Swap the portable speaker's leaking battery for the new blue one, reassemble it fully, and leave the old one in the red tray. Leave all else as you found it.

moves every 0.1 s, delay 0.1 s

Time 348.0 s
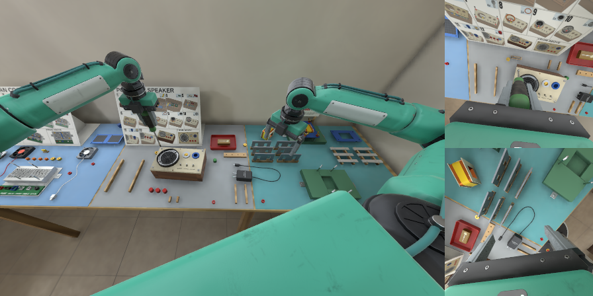C550 R556609346500600500564501423110e641561308 L429597365499600504600500508029e375551286 E480549

L497499497501442500500
L498500497501442500500e502498501
L498500497501442499500
L499499496501443499500
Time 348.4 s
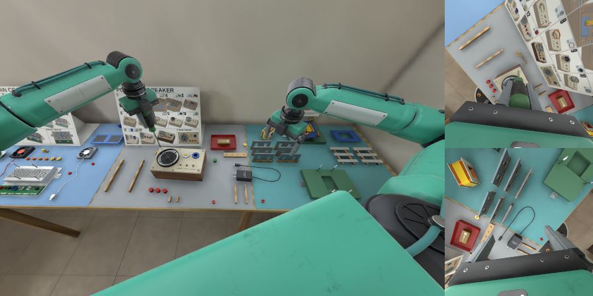C550 R556609346500600500564501423110e641561308 L428597364497600502559500581029e376550287 E480549

L499500496501446500500e502500502
L499500497500466500500
L499499498500488500500
hold
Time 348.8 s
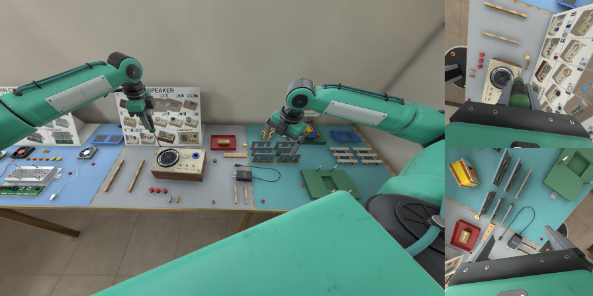C550 R556610346500600500564501423110e641561308 L428597364497600500492500600029e376550287 E480549

hold
L500500499
L501502499
L501505499
L500507499500504500500
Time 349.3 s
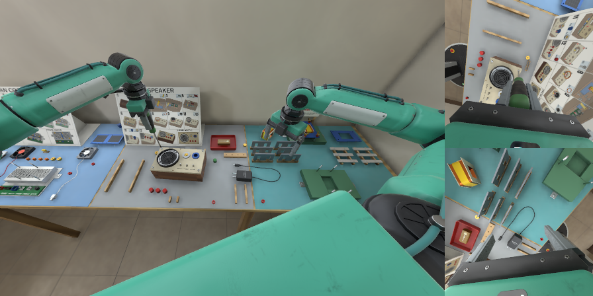C550 R556610346500600500564501423110e641561308 L428598364496600499490500599029e376551287 E480549

L499504500500524500500
L500502500500545500500
L500502501500555500500e499502499
L500502501499559500500
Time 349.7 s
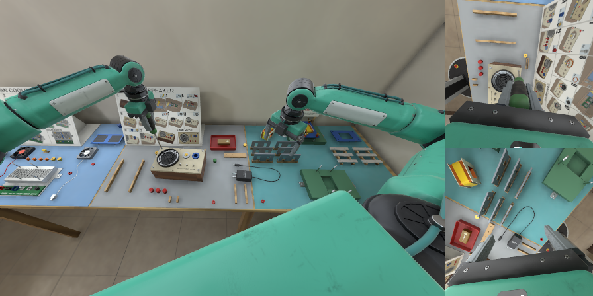C550 R556610346500600501564501423110e640561308 L428599364496600501523500597029e376552287 E480549

L501502501499558500500
L501502500499559500500e500501500
L501502500500558499500
L502502499500558499500
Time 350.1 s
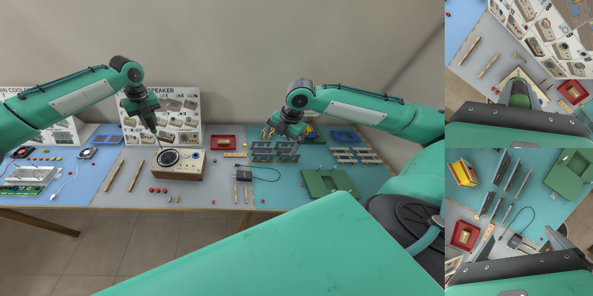C550 R555609346500600500564501423110e640561308 L429599365498600503589501545029e376552287 E480549

L502502499500558500500
L502502498500559500500e499503499
L502502498500559500500
L502502497500559500500
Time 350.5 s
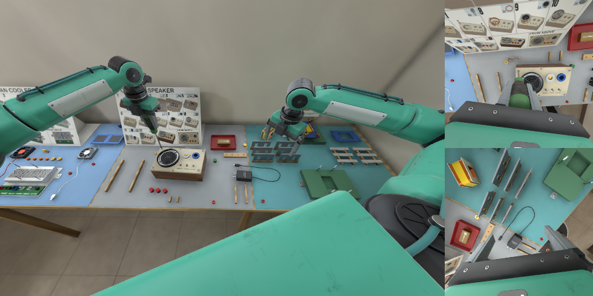C550 R556610346500600500564501423110e640561308 L430599365501600503593500462029e375553286 E480549

L501502497500558500500e500503500
L501502497499558499500
L500502497499559499500
L500502496500559500500e502502502
